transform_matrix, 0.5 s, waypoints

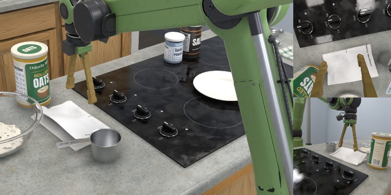R 811 -33 84, 1 -1 -100, -100 -1 -1, 96. Camera -144 594 732, 63 -59 -50, -66 -75 5
matrix: 0.013 -1.000 0.005 0.811 -1.000 -0.013 -0.005 -0.033 0.006 -0.005 -1.000 0.084; gripper: 0.096

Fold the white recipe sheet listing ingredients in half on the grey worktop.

matrix: 0.013 -1.000 -0.005 0.802 -1.000 -0.013 -0.006 -0.027 0.006 0.005 -1.000 0.072; gripper: 0.059
